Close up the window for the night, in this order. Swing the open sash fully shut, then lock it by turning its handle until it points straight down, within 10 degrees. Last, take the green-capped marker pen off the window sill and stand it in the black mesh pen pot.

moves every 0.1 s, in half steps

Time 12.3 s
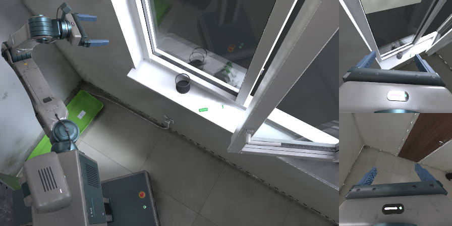C570 R498755152564565460474469409110e398750119 L422736414573559534544498410110e321767415

R498498500 L498498498500500500460
L505504492494500502460
L517512479482500505460
R498498498 L532520464470500508500
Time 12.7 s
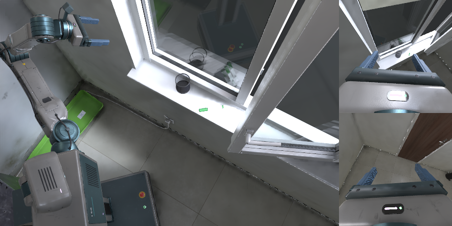C570 R498755152564565459474469409110e398749119 L423737413572562531544494410087e320765413

L545526451461502509460
L556528440456502507460
L562528436452502507460
L564528435450500505464
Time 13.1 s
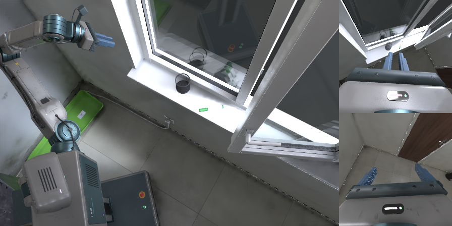C570 R498755151564565459474469409110e398750119 L432742403568572514544475414007e318751407

L564528435450500504500
L564526437450500502500
L564524437450500502500
L562522440450498500500
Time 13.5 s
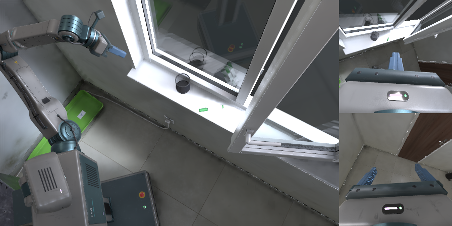C570 R498755152564565459474469409110e398750119 L443747392566575493546453425000e322740403

L560522440450498500500
L558520442450498498500
L556518444450498498500
L553514450450496496500
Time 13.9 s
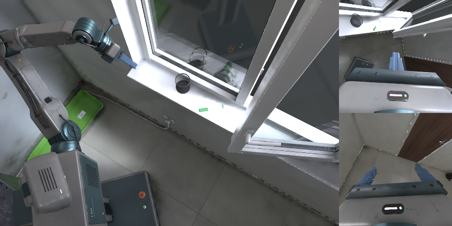C570 R498755151564565459474469409110e398750119 L453750382566570473547433442000e328735403

L551512454452494495500
L547510457452494495500
L545510461452494495500
L542508463451494493500
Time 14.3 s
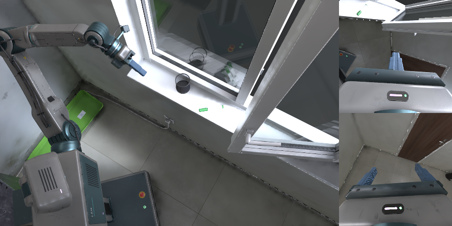C570 R498755151564565460474469409110e398750119 L462752375569559457547419465000e334734405

L540506467451494493500
L536504473451494493500
L535502478451492493500
L533500482451492493500
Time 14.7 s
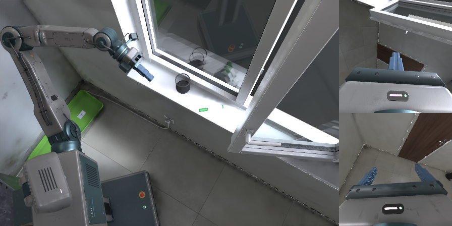C570 R498755152564565460474469409110e398750119 L468754370572543446546411491000e339739411

L529500484451490493500
L527500488451490493500
L526498492451490493500
L524498494452490495500
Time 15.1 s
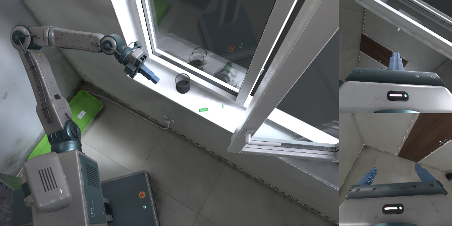C570 R498755152564565460474469409110e398750119 L473754368576524440543412519000e342748417

L524498498454490495500
L522498500454490495500
L520500503453490493500
L516500505452488495500
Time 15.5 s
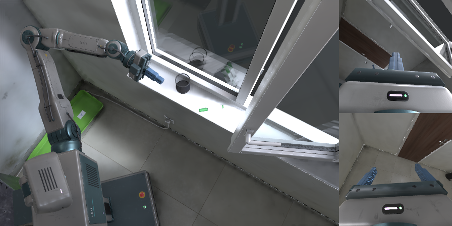C570 R498755152564565460474469409110e398750119 L478754368580506441539419544000e346758422

L517502509452488495500
L515502511452488495500
L513504513454488495500
L513506513454488497500
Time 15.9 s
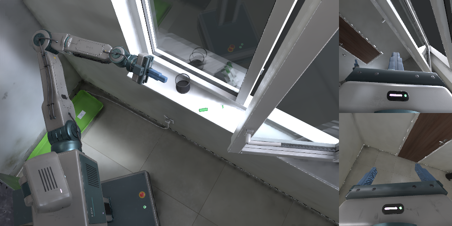C570 R498755152564565460474469409110e398750119 L481755370584489447534435568000e349773427

L511508513454488497500
L511510513452488497500
L511512513452490499500
L509514513452490499500
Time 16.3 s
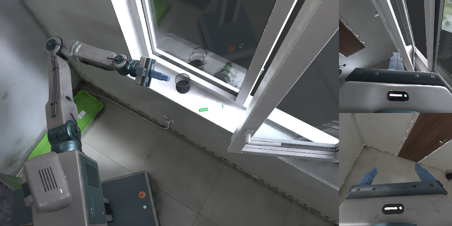C570 R498755152564565460474469409110e398750119 L483757373587475458528456585000e354791430

L509516513452490499500
L509518509452490501500
L511520507452490501500
L510520503452492503500
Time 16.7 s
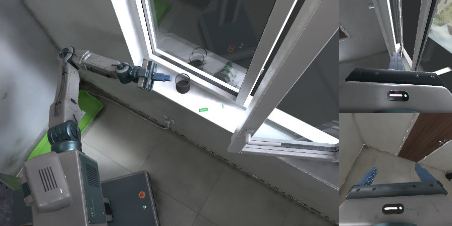C570 R498755152564565460474469409110e398750119 L485760375590466472523482596000e361811429

L512522501452494503500
L512522499456496505500
L510518497462496505500
L506512496474498504500
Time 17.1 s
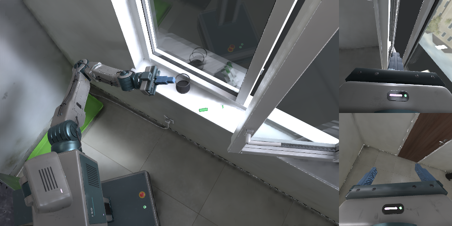C570 R498755152564565459474469409110e398750119 L488764374591464483521507598000e371832423

L502506498
L498500500494500500500
hold
hold
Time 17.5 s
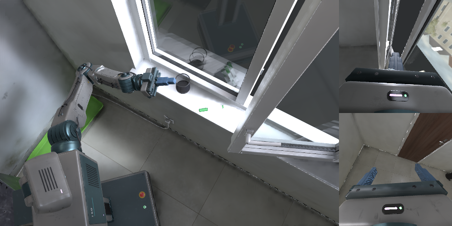C570 R498755151564565459474469409110e398750119 L488765374592463484521511597000e374837421

L496498500
hold
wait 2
L494496500
hold
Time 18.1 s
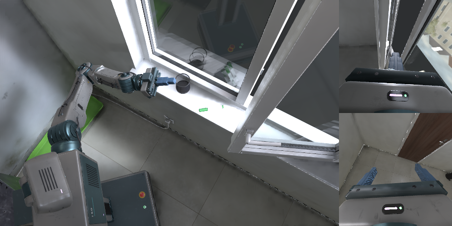C570 R498755151564565460474469409110e398750119 L488765374592463484521511597000e374836421

hold
hold
hold
L498498500498498500500
L500500500490498505500
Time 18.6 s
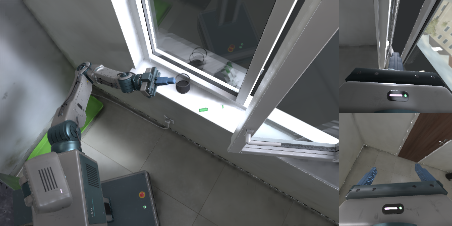C570 R498755152564565460474469409110e398750119 L488765374592463485521511597000e374836422

L504502498478500508500
L510504497467500512500
L516508495461500517500
L523508490457500521500
